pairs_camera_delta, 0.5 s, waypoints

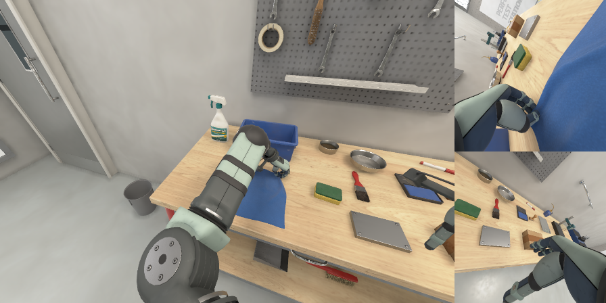R 405 151 324, 0 80 60, 90 -26 35, 81, tips 13 -10 103, 18 89 104, 3 90 105, -11 90 102. L 239 111 801, 5 68 73, -98 -12 18, 1, tips 14 -36 101, 17 -49 103, 4 -51 104, -10 -49 102. Camera 583, 0 -80 -60

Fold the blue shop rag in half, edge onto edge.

R: position x=+0 y=+0 z=+0 rotation rx=-0.1 ry=+0.0 rz=+0.0 | L: position x=-43 y=-46 z=-18 rotation rx=-0.1 ry=-0.2 rz=+0.2 grip=+1 thumb thumb_x=-1 thumb_y=+2 thumb_z=+1 index index_x=+0 index_y=+2 index_z=+0 middle middle_x=+0 middle_y=+2 middle_z=+0 ring ring_x=+0 ring_y=+4 ring_z=+0
